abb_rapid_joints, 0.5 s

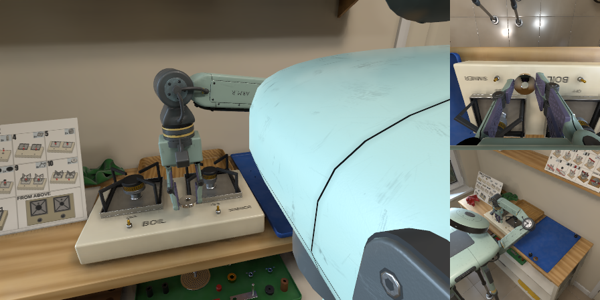R joints 22 115 -66 116 -57 99 -81, 491 258 131, 0 -1 -100, -6 100 -1, 40. Torso joints 581. Base. Camera 6 233 443, 91 -13 -39, -15 -99 -4
MoveAbsJ [22.1,114.7,-65.8,116.0,-56.6,99.2,-81.3], vmax, fine, tool0;
g_MoveTo 40.1;
Set_torso [580.9];
Set_base [0.0,0.0,0.0];

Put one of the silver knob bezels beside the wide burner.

MoveAbsJ [1.2,115.5,-75.1,99.9,-62.0,99.1,-78.4], vmax, fine, tool0;
g_MoveTo 36.3;
